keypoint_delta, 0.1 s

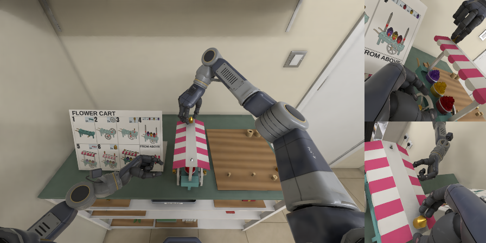R 36 350 417, 0 100 0, -76 0 -65, 34, tips 14 22 124, 24 71 125, 6 71 125, -10 40 66, -22 40 59. L -89 455 246, 97 26 -2, -2 0 -100, 14, tips 15 -26 124, 15 -68 126, 7 -44 74, -10 -40 66, -22 -40 59. Base. Head 0 41. Camera 605, 0 66 75, 100 0 0

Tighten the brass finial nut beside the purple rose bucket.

R500500500503501503496501497t500499500m500500500r500500500l500500500 L500500500500500496500500505t500500500i500500500m499500500r500500500l500500500 B500500500
